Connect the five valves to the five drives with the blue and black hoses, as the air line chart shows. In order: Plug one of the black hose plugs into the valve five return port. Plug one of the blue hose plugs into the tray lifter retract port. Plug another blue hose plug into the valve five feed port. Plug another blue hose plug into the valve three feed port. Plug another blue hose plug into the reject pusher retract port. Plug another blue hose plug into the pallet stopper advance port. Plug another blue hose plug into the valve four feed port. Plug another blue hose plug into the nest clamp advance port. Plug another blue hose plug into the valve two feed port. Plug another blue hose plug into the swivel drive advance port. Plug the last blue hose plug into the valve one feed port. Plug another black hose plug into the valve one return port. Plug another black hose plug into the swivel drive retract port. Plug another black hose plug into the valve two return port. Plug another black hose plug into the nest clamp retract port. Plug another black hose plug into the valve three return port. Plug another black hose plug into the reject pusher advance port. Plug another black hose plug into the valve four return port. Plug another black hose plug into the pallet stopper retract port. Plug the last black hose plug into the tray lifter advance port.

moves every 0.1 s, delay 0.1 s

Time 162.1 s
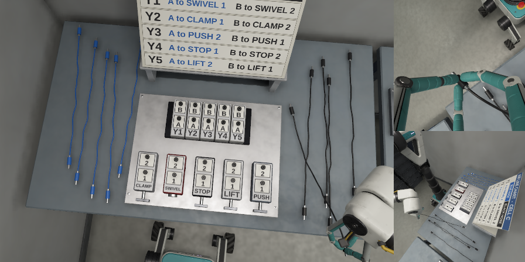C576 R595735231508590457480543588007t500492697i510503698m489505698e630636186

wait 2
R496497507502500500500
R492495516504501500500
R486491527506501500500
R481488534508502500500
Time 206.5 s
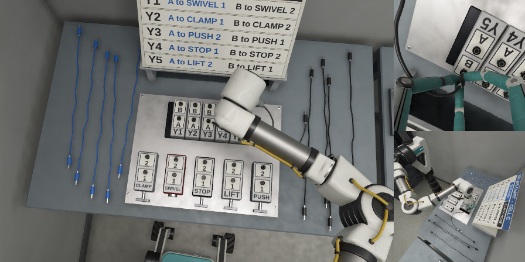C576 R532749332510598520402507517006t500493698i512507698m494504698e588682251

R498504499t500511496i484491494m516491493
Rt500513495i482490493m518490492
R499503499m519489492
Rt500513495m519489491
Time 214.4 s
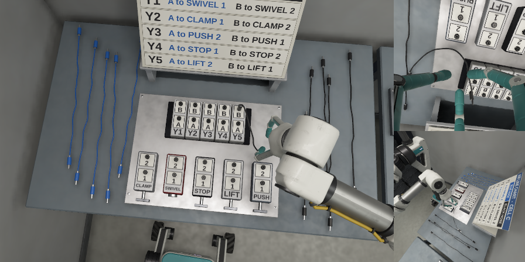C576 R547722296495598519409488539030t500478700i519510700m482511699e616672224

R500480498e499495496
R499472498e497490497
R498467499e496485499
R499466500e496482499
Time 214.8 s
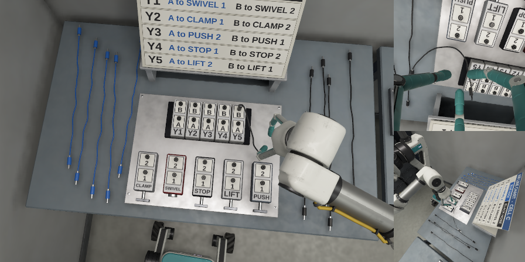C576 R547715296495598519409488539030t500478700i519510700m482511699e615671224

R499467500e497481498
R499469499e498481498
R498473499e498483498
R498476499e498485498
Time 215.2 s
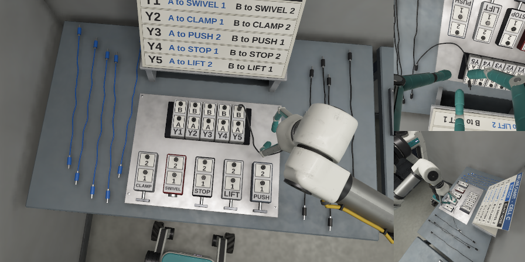C576 R547704296495598519409488539030t500478700i519510700m482511699e614664224

R499483499e498489496
hold
hold
hold
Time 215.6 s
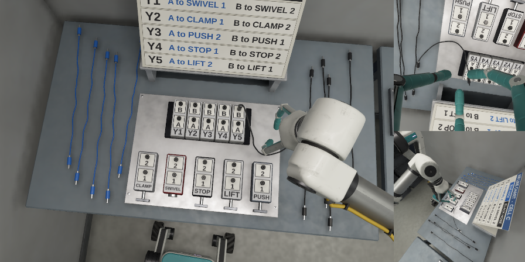C576 R547699296495598519409488539030t500478700i519510700m482511699e612660224

hold
hold
R498498499 B500500502
B500502508
B499505518
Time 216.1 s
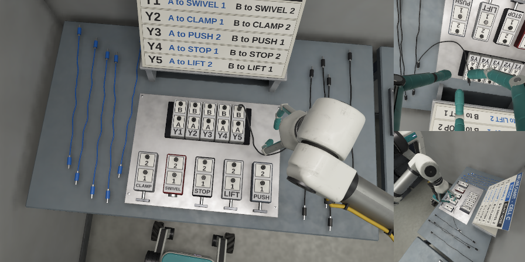C576 R547699296495598519409488539030t500478700i519510700m482511699e612660224

B499509529
B498511539
B498514548
B497516557
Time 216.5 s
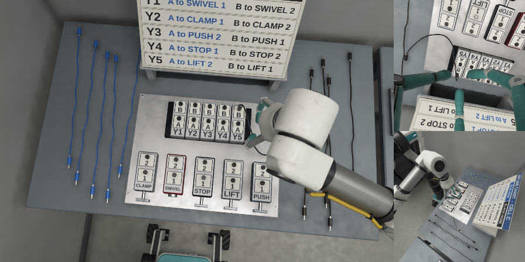C576 R534699301494598518406488531030t500478700i519510700m482511699e604660235

B497518564
B496519570
B496520575
B496521578
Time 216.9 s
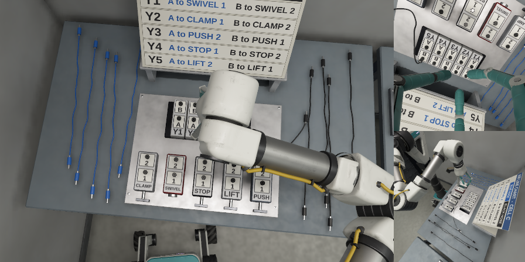C576 R501699308491598517402488513030t500478700i519510700m482511699e583660256

B496521579
B496522579
B496521577
B496520574
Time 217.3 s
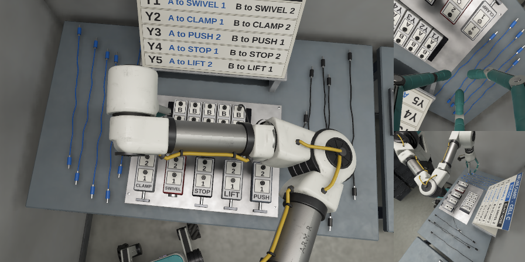C576 R460699307487598514401488489030t500478700i519510700m482511699e552660276

B496519570
B497518564
B497516556
B498513548
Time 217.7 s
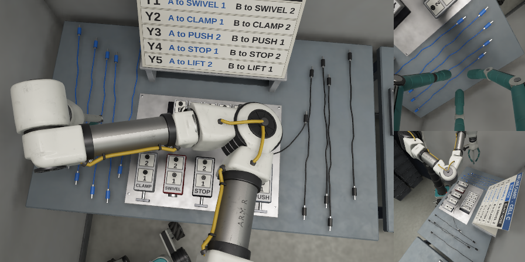C576 R424699298484598511406489469030t500478700i519510700m482511699e520660288

B498510539
B499508529
B499505518
hold
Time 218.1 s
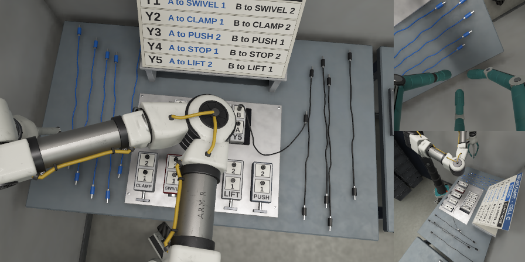C576 R404699290483598509410489457030t500478700i519510700m482511699e502660291

hold
hold
hold
hold
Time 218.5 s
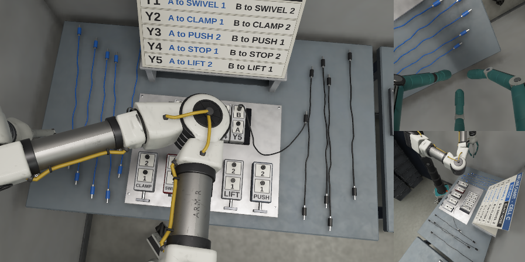C576 R403699289483598509411488456030t500478700i519510700m482511699e500660291

hold
hold
hold
hold
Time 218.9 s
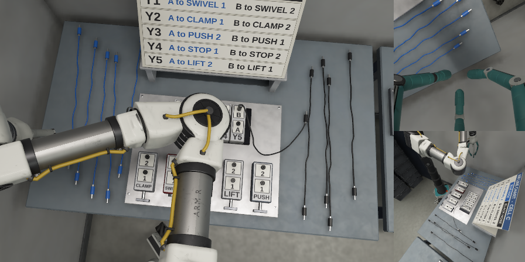C576 R402699289483598509411488456030t500478700i519510700m482511699e500660291

R504505500497500499500
R510514502493500499500t500501500
R518525505488499498500
R524534508484499498500
R527538509481498497500
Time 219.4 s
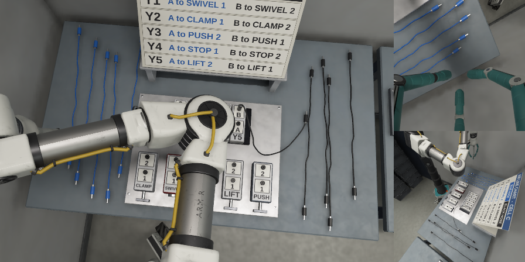C576 R405703290484599502411487457029t500479700i519510700m482511699e503661291

R528539509480499497500i499500500m501499500
R527539508480499497500
R526539507481499497500
R526541507481498497500
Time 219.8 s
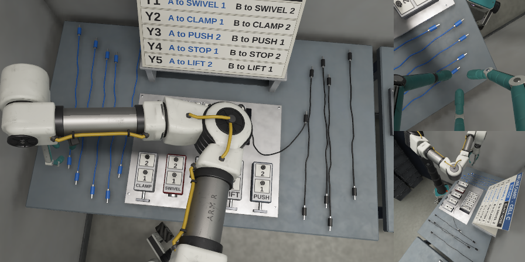C576 R415717292488597479411480459028t500479700i518510700m482510699e512664288

R526541507481498497500t500501500i498499500m501499500
R526542507480499497500i499499500m501500500
R526542507480499497500
R525543505481499497500
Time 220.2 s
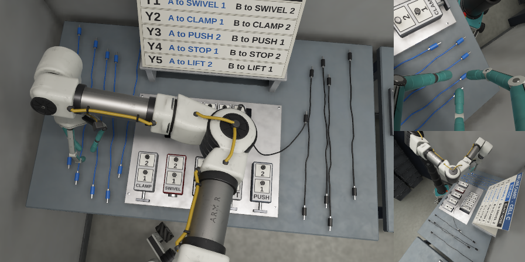C576 R424731293492590457411474463026t500480700i517510700m483510699e514668286

R525544503482499497500m499500500
R522547498484499497500
R520548493486499498500
R516546489489499498500
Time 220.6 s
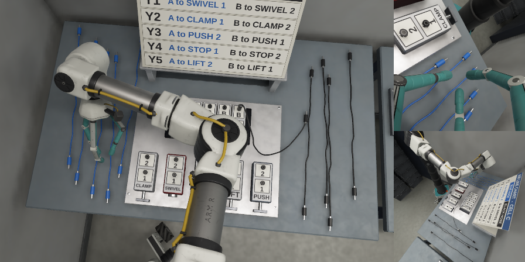C576 R433745294495578437410469469026t500480700i517510700m483510699e510675285

R513540488491499498500
R510531489494499499500e488512496
R507522492496499499500
R504513495
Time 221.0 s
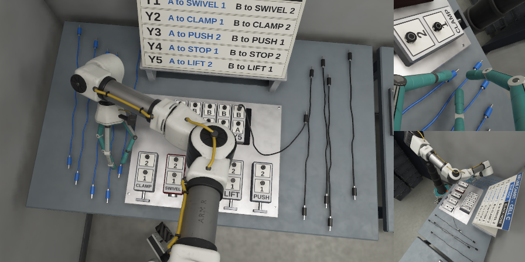C576 R438759290498569428410467472026t500480700i517510700m483510699e505681282

hold
hold
hold
R500498498
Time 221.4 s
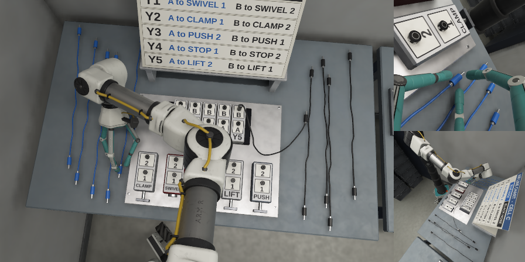C576 R439763289498568427410467472026t500480700i517510700m483510699e504682282

hold
R500500496500501500500t500501500m501500500
R499502492500502500500
R498505490t500502499i496498499m503498499
R498507491500502500500t500501500i499500500m501499500
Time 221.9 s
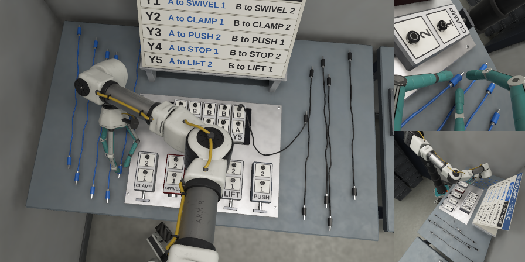C576 R439763288498568427410467472025t500481699i517510700m483510699e505682282

R499507494t500502500i497498499m502499500
R500507496t500505499i494496498m506497498
R501505498t500503500i498499500m502499500
R501503499t500503499i497498499m503498499
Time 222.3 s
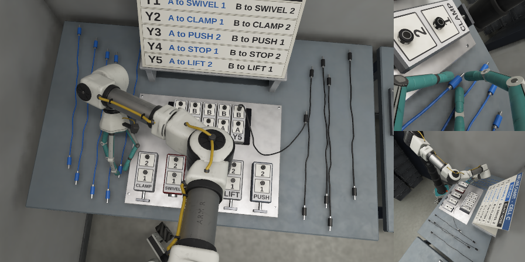C576 R438766286497568427409467474017t500484699i512507699m487508699e505684281

R500501499t500503499i495497499m504497499
Rt500504499m505496498
Rt500501500i498499500m502498500
Rt500502500m502497500
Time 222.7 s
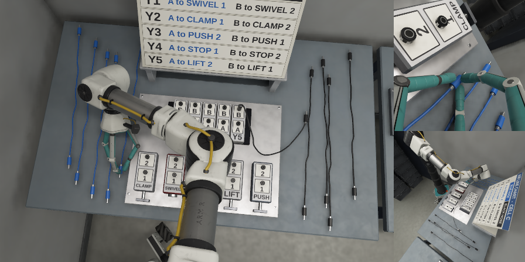C576 R439767286497568427409467474009t500487698i507504698m490507698e505684281

Ri499499499m503496499
Rt500504499i497498499m504496498
hold
Ri498499500
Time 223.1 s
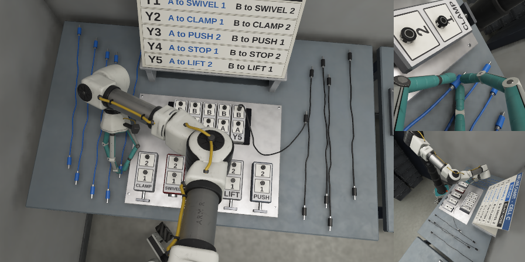C576 R439767286497568427409467474009t500488698i507504697m490507698e505684281

Rm504495499
hold
hold
R500498499
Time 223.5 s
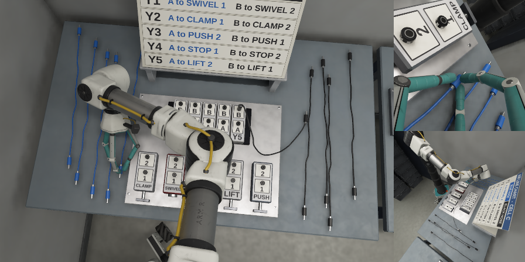C576 R439767286497568427409467474008t500488698i507504698m490507699e505684281

R500496499
R500492499
R501488499t500502500i500501500m501496499
R501485499
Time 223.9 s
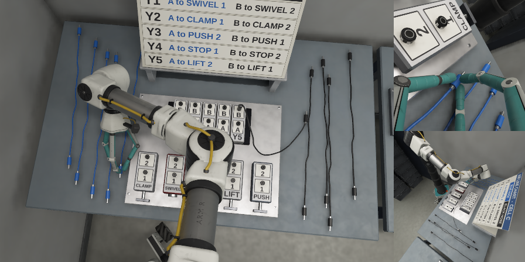C576 R439766286497568427409467474008t500488698i506503698m490507699e505684281

R500483499m501496499
R499478500500499500500t500503499
R498474501500498500500t500504499i499499500m503496499
R500475503500495501500
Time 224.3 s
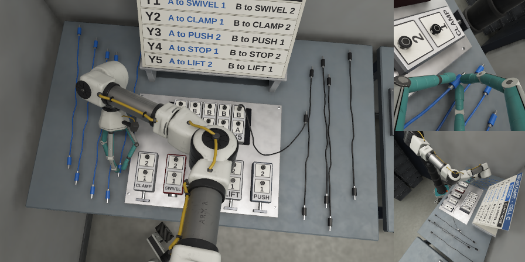C576 R439761286497568427409467474009t500487699i507504698m489506699e507682281

R502480505500491501500
R505486506499487501500e485490509
R507490507499484501500e480487510
R508492508499483501500e479485511
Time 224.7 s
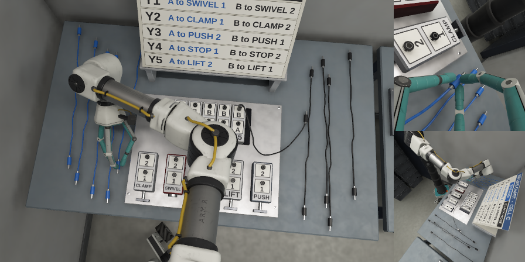C576 R440754288502568427412466466008t500487699i506504698m489506699e505679283

R509493508500482502500e479485509
R509494508500482502500e480485509
R509494508500482502500e480485508
R509494508500482501500e481486508
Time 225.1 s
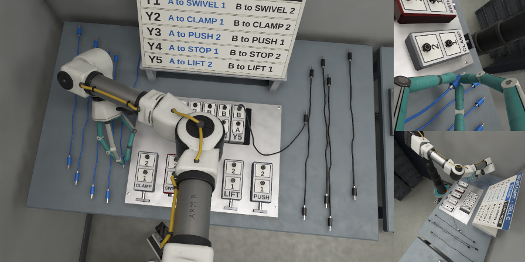C576 R443752292516567428422464449008t500487699i506504698m489506699e499674287

R509493508500482501500e482485507
R509493508500482501500e483485507
R509493508500482502500e484485506
R510495507500482502500e486486505
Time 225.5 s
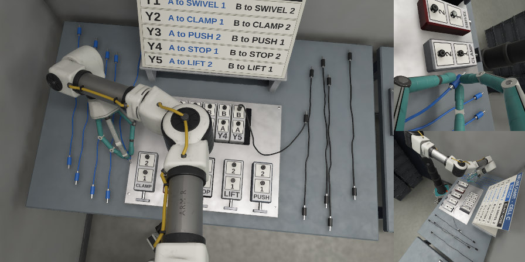C576 R447751295530567432435462434008t500487699i506504698m489506699e493669289

R510497506500483502500e488487504
R510501503500484501500
R510505501500487501500e493494502
R509508498500490501500i501499500m504496498
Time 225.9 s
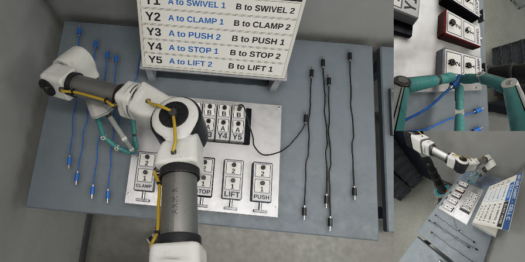C576 R451750298541568439450461423008t500487699i506504698m489506699e490664291

R507508498500493501500e496496501
hold
R501502498500498500500
hold
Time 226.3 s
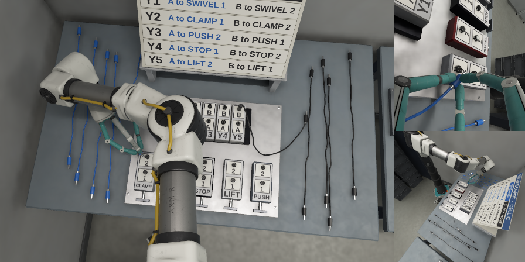C576 R454753299546568443459460418008t500487699i507503698m490506699e489662291

R500499498
hold
hold
hold
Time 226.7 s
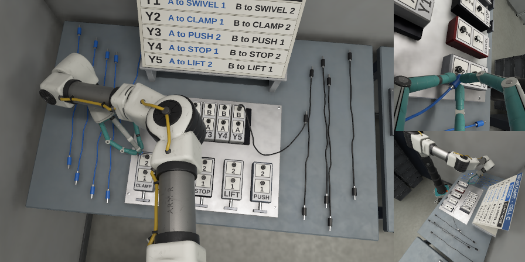C576 R455753298547568443459460418008t500487699i507503698m490506699e489662291

hold
hold
R498502498502503497500e492498501
R497505499504506494500
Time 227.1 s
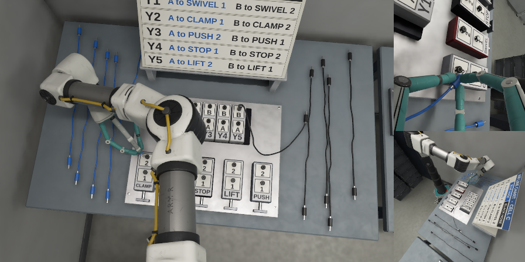C576 R455753298547568443459460418008t500487699i507503698m490506699e489662291

R497507499e485499500
R499508499
R500507498t500504499i499500500m502496499
R501506498t500503499m501497499
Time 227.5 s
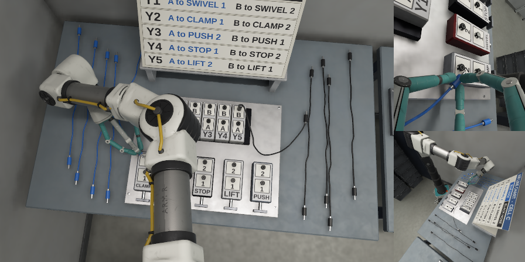C576 R454756299547567443453465419008t500487699i507503698m490506699e485662291

R500504499t500501500m501499500
R500504499t500499500i500500499m499500500
R500504498t500498500i500500499m498500500
Rt500498500i500501500m498501500
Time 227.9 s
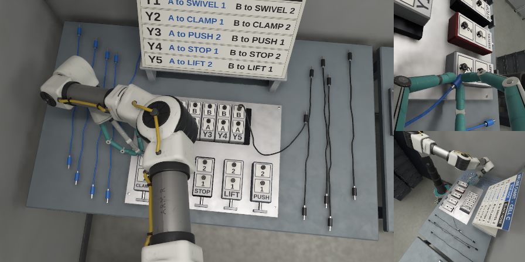C576 R454757299547567443453465419011t500487699i509504698m490507699e484663291

Ri499500500
Ri497499500m499500500
hold
Ri495498500
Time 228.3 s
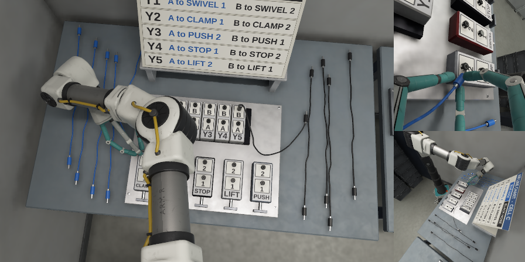C576 R454758299547567443453465419016t500485699i513506698m488508699e484663291

hold
Ri494498499
Ri493497499
Ri498501500
